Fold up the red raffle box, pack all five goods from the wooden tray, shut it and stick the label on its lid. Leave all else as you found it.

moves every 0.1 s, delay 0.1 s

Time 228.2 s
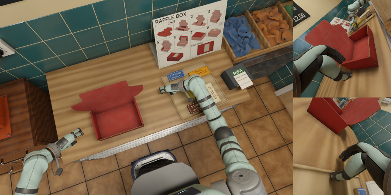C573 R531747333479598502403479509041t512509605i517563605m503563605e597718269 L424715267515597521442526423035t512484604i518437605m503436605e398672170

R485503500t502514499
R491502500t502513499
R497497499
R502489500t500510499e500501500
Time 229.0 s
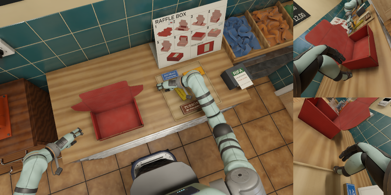C573 R528736335478598502403478509027t514523604i517563605m503563605e595716272 L424716268516597521442526423035t512484604i518437605m503436605e398672169

Rt499494500
hold
hold
hold
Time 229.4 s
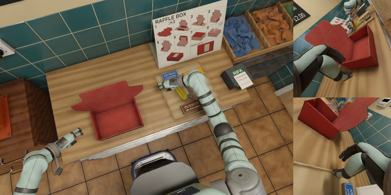C573 R529736335478597502403478509035t513515604i517563605m503563605e596715273 L424716268516597521442526423035t512484604i518437605m503436605e398672170

hold
R502498499
hold
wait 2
R511496501501493498500t500494500i500506500m500506500
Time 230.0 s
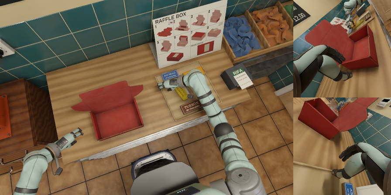C573 R529735335478597502403478509035t513515604i517563605m503563605e596715273 L424716268516597521442526423035t512484604i518437605m503436605e398672170

R520494503501485495500t500488500i500512500m500511500
R523494504501483494500t500484500i500517500m500516500
R524493505501483494500t500487500m500513500
R524492504501483494500
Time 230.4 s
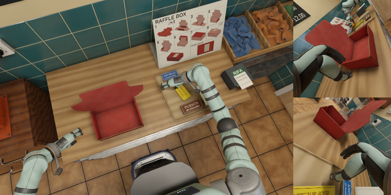C573 R539733337486599499402486485064t513501604i517578605m503578605e599707280 L424716268516597521442526423035t512484604i518437605m503436605e398672170

R523492504501483494500t500496500
R523492504502483494500
R523493503502483494500
R523493503501483494500
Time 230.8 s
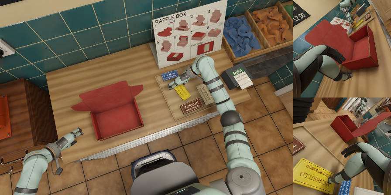C573 R549731338495600499409495460071t512497604i517580605m503581605e600699285 L424716268516597521442526423035t512484604i518437605m503436605e398672169

R521493503501484495500
R513496502501490496500
R505498500500497498500
hold
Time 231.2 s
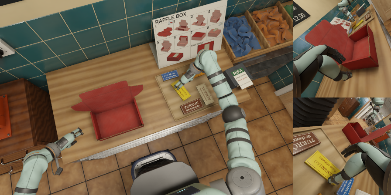C573 R555730340500600500416500446071t512497604i517580605m503581605e600694288 L424716268516597521442526423035t512484604i518437605m503436605e398672169

hold
R501514498
R501530497
R500534497
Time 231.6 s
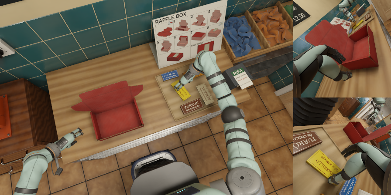C573 R555734339500600499416500446071t513497604i517580605m503581605e599695288 L424716268516597521442526423035t512484604i518437605m503436605e398672169

R500530498
R500522499
R501515499
R501507498
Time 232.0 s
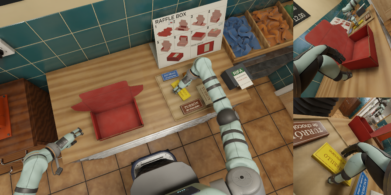C573 R555747339500600499416500446071t513497604i517580605m503581605e595700286 L424716268516597521442526423035t512484604i518437605m503436605e398672169

hold
R501499499
hold
Rt500503500i500496500m500497500
Rt500509500i500490500m500492500
Rt500513500i500486500m500488500
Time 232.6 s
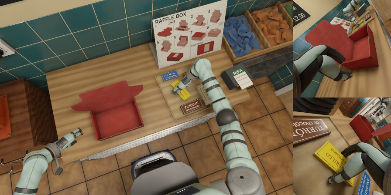C573 R555748339500600500416500446068t513499604i517579605m503580605e595700286 L424716268516597521442526423035t512484604i518437605m503436605e398672169

Rt500512500i501487500m500488500
Rt500507500i500499500
Rt501510500i500494500m500500499
Rt501521498i499488499m500497499
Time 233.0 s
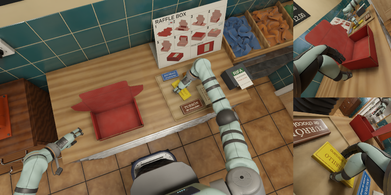C573 R555748339500600500416500446051t513507605i518570605m503571605e595700286 L424716268516597521442526423035t512484604i518437605m503436605e398672169

Rt502528495i500482497m500494498
R501496499m500493499
R500483499t502528494i500479496m500490498
R499469498
R492462491500501500500e507496500
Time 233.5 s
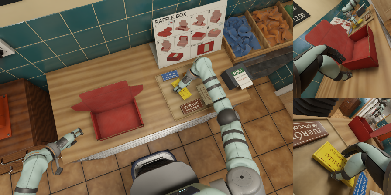C573 R555742339500600500416500446049t513508604i518570605m503571605e597699286 L424716268516597521442526423035t512484604i518437605m503436605e398672169

R483461484500502500500i499480497
R474467477500503501500
R468474472499504501500
R465482470499504500500
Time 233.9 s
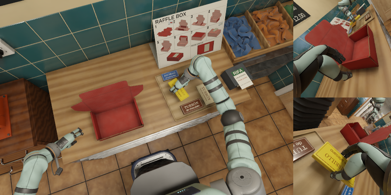C573 R546729331500600501414501449049t513508604i518570605m503571605e600699285 L424716268516597521442526423035t512484604i518437605m503436605e398672169

R464489469499503501500
R464493468499503501500e488512495
R463493467499504501500e485513495
R463492468499504501500e484510496
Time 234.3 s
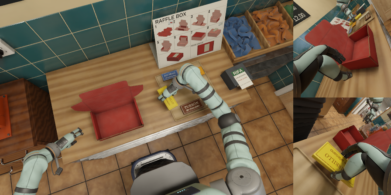C573 R527724316501600500411501455049t513508604i518570605m503571605e596704283 L424716268516597521442526423035t512484604i518437605m503436605e398672170

R462493469500503501500e481507497
R459495474500503501500e475506498
R456497480500504501500e468505499
R454499486500504500500e464502499
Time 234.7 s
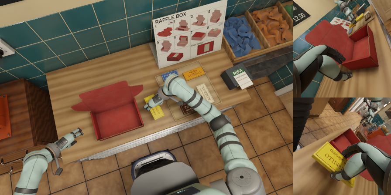C573 R511723306500600500409500459049t513508604i518570605m503571605e589707282 L424716268516597521442526423035t512484604i518437605m503436605e398672169

R453500489500504500500e461499498
R452499490500504501500e460498497
R452499490500503501500e461495497
R453500490501503501500e467486502
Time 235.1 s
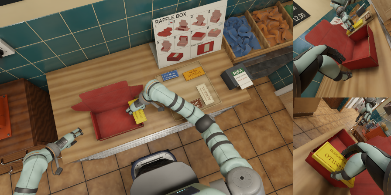C573 R487723300501600499406501465049t513508604i518570605m503571605e568705281 L424716268516597521442526423035t512484604i518437605m503436605e398672170

R457500491501504501500e475479506
R475499495e486486505
hold
hold
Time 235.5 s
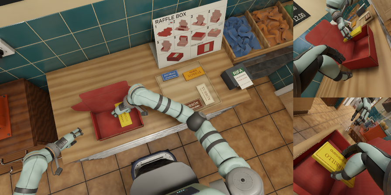C573 R474724298501600499405501468049t513508604i518570605m503571605e561700283 L424716268516597521442526423035t512484604i518437605m503436605e398672170

R502498500
R501501499
R500517499e503501500
R500535499e506503500
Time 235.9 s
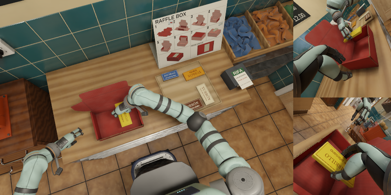C573 R474725298500600500405500468049t513508604i518570605m503571605e561700283 L424716268516597521442526423035t512484604i518437605m503436605e398672170

R502542499e505507496
R502542500e501512491
R502533499
R502522499
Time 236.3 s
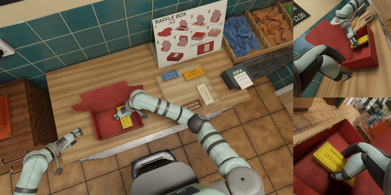C573 R474745298500600499405500468049t513508604i518570605m503571605e563705280 L424716268516597521442526423035t512484604i518437605m503436605e398672170

R501510499
hold
hold
hold
hold
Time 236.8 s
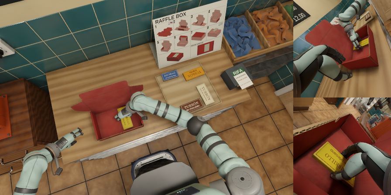C573 R474749298500600500405500468049t513508604i518570605m503571605e562706279 L424716268516597521442526423035t512484604i518437605m503436605e398672170

R501500500t502521497i499484498m501493500
Rt500507500i500495500m500498500
Rt500499500i500501500m500501500
R502496499t500499500i500501500
R502480500t500499500i500502500m500502500
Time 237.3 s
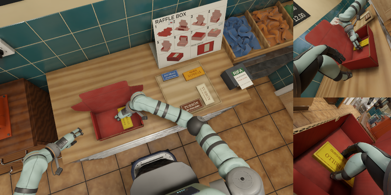C573 R474749298500600500405500468052t513506604i517571605m503572605e562706279 L424716268516597521442526423035t512484604i518437605m503436605e398672170

R501462500t500498500i500502500m500502500
R501452499t500494500i500505500m500506500
R504450500500501500500t500490500i500510500m500510500
R517457503500505500500t500493500i500508500m500508500
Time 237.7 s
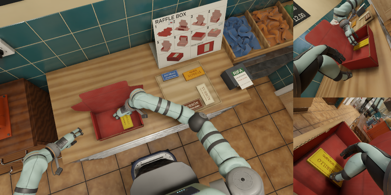C573 R474735298500600500405500468057t513504605i517573605m503574605e563701283 L424716268516597521442526423035t512484604i518437605m503436605e398672170

R532468507499511500500m500504500
R545482509499515500500
R551494510499517500500
R553499510499518500500e550507496
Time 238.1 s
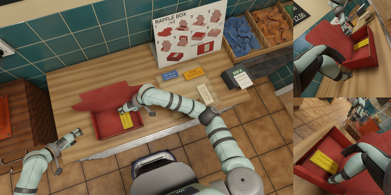C573 R486721301500600500401500483071t513497604i517581605m503581605e577697289 L424716268516596521442526423035t512484604i518437605m503436605e398672170

R553500511500518500500e548506492
R550501515500518499500e545502491
R548502520499518499500e541499490
R545503527499518500500e535499490
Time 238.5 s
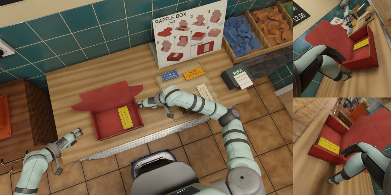C573 R509721307499600500401499511071t513497604i517581605m503581605e599699286 L424715268516596521442526423035t512484604i518437605m503436605e398672169

R541504532500518500500e528498491
R540505534500518499500e523497492
R539504534500518499500
R538503534500519500500
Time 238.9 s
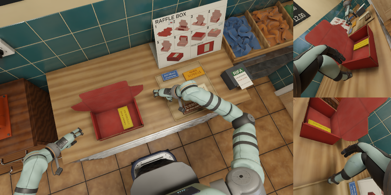C573 R530723322500600499409500541071t513497604i517581605m503581605e615698280 L424716268516597521442526423035t512484604i518437605m503436605e398672170

R538503534500519500500
R539504535501518499500
R538504535501518499500
R538504535501518500500
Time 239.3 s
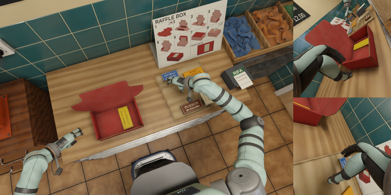C573 R544725336500600499422500563071t513497604i517581605m503581605e620696278 L424716268516597521442526423035t512484604i518437605m503436605e398672170

R538504535501518500500e502500498
R539504535500519499500
R538504535500519499500
R538504535501518499500
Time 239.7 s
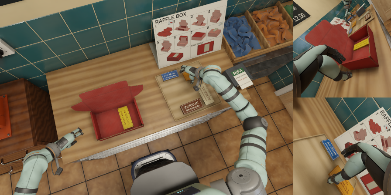C573 R561727352499600499443501582071t513497604i517581605m503581605e622695278 L424715268515597521442526423035t512484604i518437605m503436605e398672170

R535504532501517499500
R521501519501511500500
R507499505
hold
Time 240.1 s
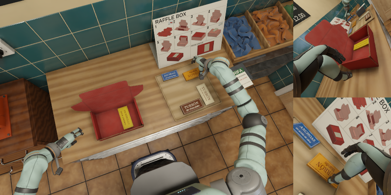C573 R575729365499600499463501593071t513497604i517581605m503581605e620693280 L424716268515597521442526423035t512484604i518437605m503436605e398672170

R500499499
hold
R500501500
R501514501
